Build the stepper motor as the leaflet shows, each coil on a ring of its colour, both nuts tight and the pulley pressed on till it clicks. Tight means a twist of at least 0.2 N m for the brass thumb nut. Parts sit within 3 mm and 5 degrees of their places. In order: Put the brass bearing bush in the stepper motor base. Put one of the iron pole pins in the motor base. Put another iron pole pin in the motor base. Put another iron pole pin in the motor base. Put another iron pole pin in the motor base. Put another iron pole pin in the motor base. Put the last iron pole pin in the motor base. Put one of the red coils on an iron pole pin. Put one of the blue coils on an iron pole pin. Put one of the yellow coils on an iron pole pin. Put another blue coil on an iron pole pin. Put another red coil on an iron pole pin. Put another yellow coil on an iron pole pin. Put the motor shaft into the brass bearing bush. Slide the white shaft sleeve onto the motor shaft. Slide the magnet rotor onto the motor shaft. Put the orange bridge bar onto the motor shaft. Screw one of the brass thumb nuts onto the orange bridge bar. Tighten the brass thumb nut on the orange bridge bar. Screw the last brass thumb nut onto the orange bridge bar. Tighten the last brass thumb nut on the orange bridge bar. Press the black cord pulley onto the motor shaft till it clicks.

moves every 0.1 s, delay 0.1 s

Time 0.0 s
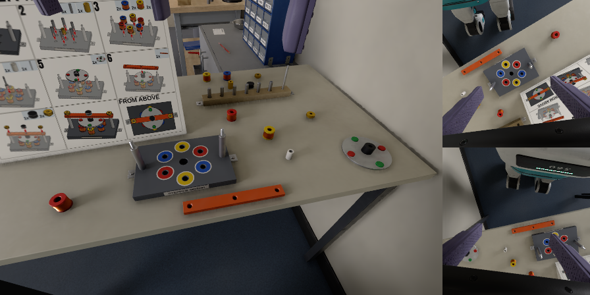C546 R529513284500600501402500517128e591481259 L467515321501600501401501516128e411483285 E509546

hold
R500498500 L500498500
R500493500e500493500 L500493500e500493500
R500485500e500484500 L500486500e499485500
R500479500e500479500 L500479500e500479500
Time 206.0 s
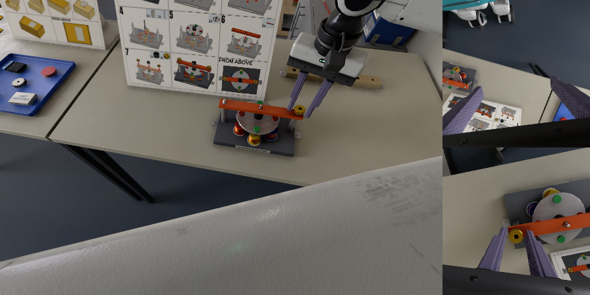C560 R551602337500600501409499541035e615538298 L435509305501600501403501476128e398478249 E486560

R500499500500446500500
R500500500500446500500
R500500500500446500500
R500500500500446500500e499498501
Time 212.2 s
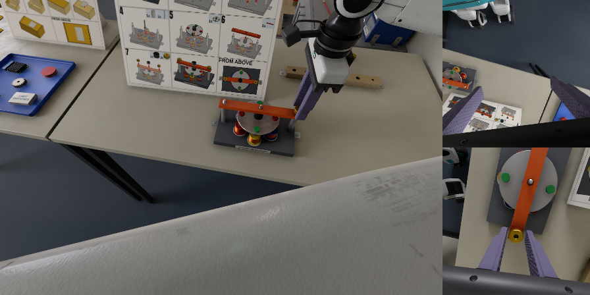C560 R551602337501600501499499600034e615538299 L435510305501600501403501476128e398478249 E486560

R500500500500446500500
R500500500500446500500
R500500500500446500500
R500500500500446500500
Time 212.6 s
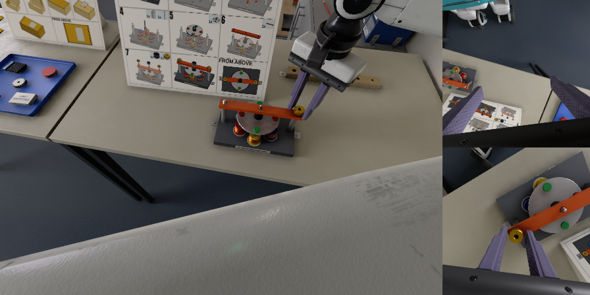C560 R551603337500600501426499567034e616538298 L435510305501600501403501476128e398478249 E486560

R500500499500446500500
R500500499500446500500e499497501
R500500500500446499500
R500500501500446499500
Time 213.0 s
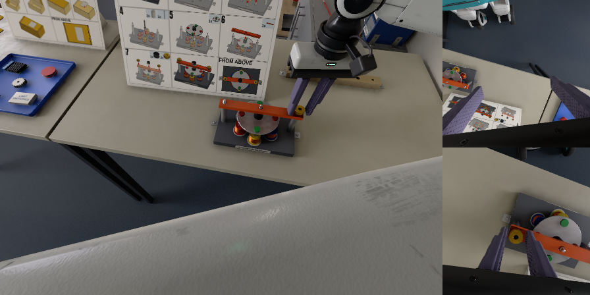C560 R551602336499600501400499491034e616537298 L435509305501600501403501476128e398478249 E486560

R500500500500445500500
R500500500500446500500
R500500500500446500500e500497500
R500500501500446500500
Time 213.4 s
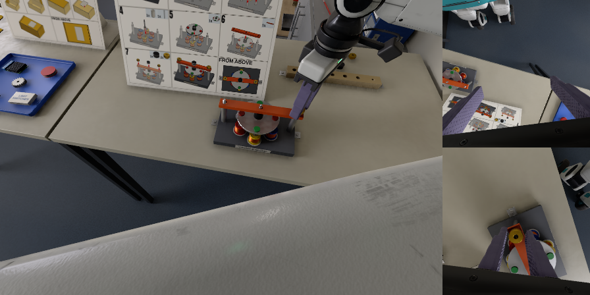C560 R551602336499600500439500421034e615538298 L435509305501600501403501476128e398478249 E486560

R500499501500446500500
R500500500500446500500
R500500500500446500500
R500500500500446500500e499497501
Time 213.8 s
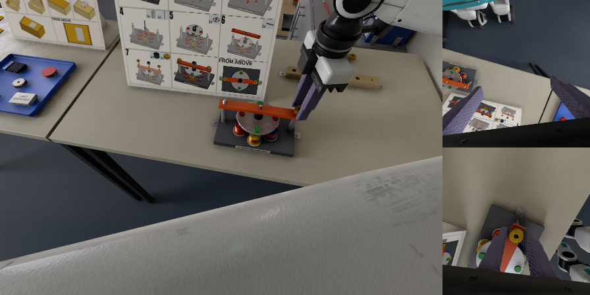C560 R551603337499600499517499402034e615538299 L435510305501600501403501476128e398478249 E486560

R500500500500446500500
R500500500500446500500
R500500500500446500500
R500500500500445500500
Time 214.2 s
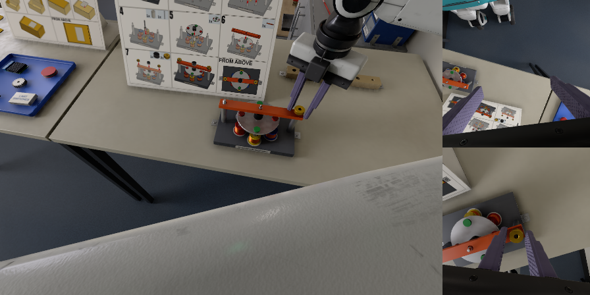C560 R551602337500600499584499446034e615537299 L435510305501600501403501476128e398478249 E486560

R501500500500445500500e500497500
R500500500500446500500
R500500500500446501465
R500500500500446501500
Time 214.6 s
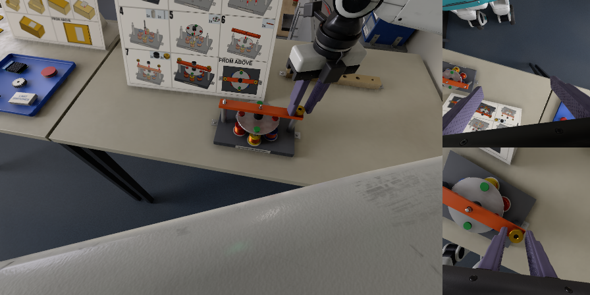C560 R551602337501600499597499526034e615537299 L435510305501600501403501476128e398478249 E486560

R500500500500450500500
R500500500500469500500
R500500500500489500500
hold
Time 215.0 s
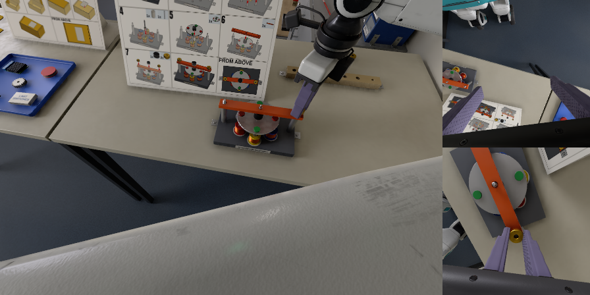C560 R551602337501600500566500575024e616537298 L435510305501600501403501476128e398478249 E486560

hold
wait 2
R500500500500523500500e499497501
R500500500500546500500
R500500500500554500500
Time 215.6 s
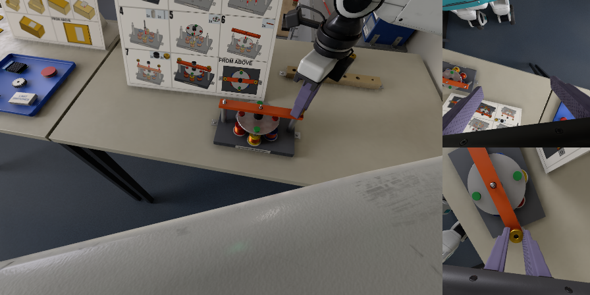C560 R551602337501600500576500565024e615537299 L435510305501600501403501476128e398478249 E486560

R500500500500554500500
R500500500500554500500
R500500500500555500500e500499500
R500501500500555500500
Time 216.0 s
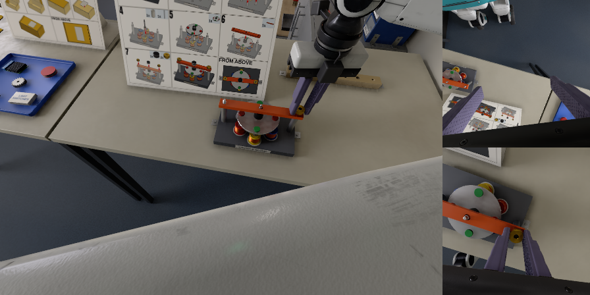C560 R551602337500600499599500489024e616537298 L435509305501600501403501476128e398478249 E486560

R500501500500554500500
R500501500500554500500
R500501500500554500500e500498500
R500501500500554500500
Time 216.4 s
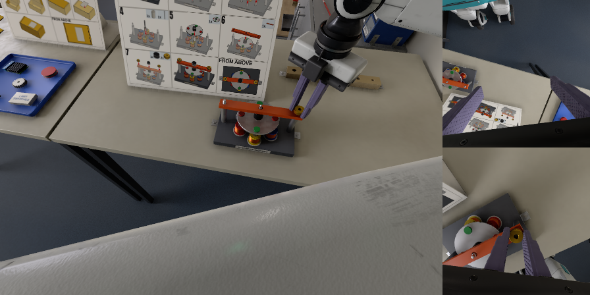C560 R551603337500600499559500419024e616538298 L435510305501600501403501476128e398478249 E486560

R500501500500555500500
R500501500500555500500
R500501500500554500500
R500501500500554500500e499498501
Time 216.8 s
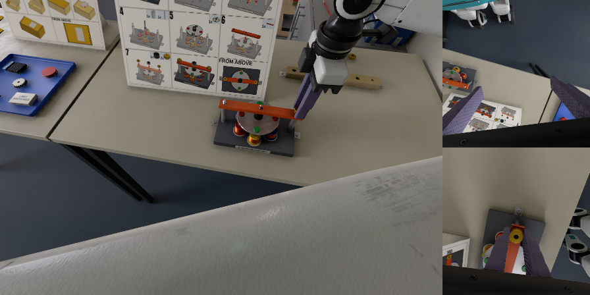C560 R551603337499600500480500402024e616538298 L435510305501600501403501476128e398478249 E486560

R500501500500554500500
R500501500500554500500
R500501500500554500500
R500501500500554500500
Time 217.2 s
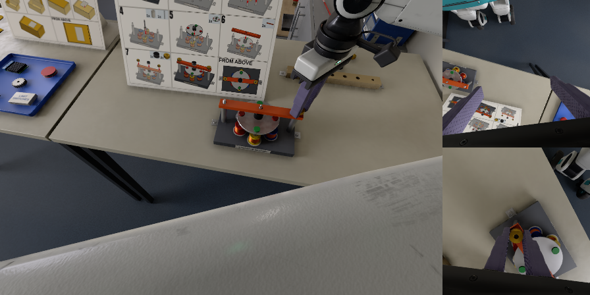C560 R551603337499600501414500448024e616538299 L435510305501600501403501476128e398478249 E486560

R500501500500555500500e500500500
R500501500500555500500
R500501500500554500500
R500501500500554500500e500499500
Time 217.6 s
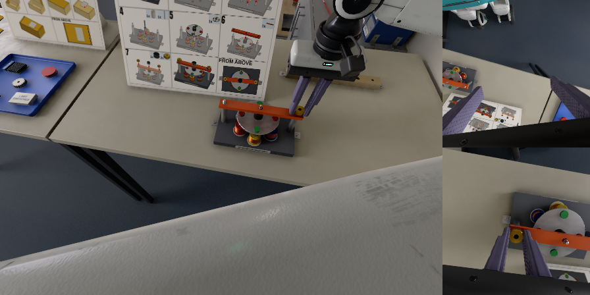C560 R551603337500600501404500528024e615538299 L435510305501600501403501476128e398478249 E486560

R500501500500554500500
R500501500500554500500
R500501500500554500515
R500501500500555500511
